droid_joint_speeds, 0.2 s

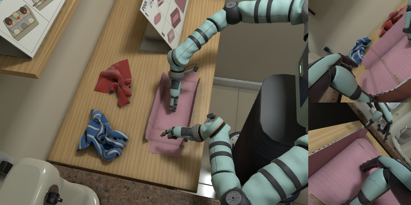R joints 70 31 -73 70 117 -56 -33, 514 0 12, 1 3 -100, 5 100 3, 81, tips 13 -9 102, 18 89 104, 3 89 105. L joints 65 62 -88 124 32 -90 132, 484 196 56, 34 3 -94, -93 -9 -34, 61, tips 13 10 103, 12 -89 103, 6 -37 63. Torso joints 286. Base. Camera 384 588 1038, 19 -47 -86, -97 -22 -9

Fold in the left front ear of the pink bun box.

[-0.02, -0.01, 0.00, -0.02, 0.00, 0.00, -0.02, 0.12, -0.005, -0.003, 0.000, 0.000, 0.000, 0.000, 0.000, 0.000, 0.000, 0.26, -0.38, -0.01, -0.53, 0.19, 0.18, -0.16, 0.25, 0.000, 0.000, 0.000, 0.000, 0.000, 0.000, 0.000, 0.000, 0.000, 0.007, 0.000, 0.000, 0.00]
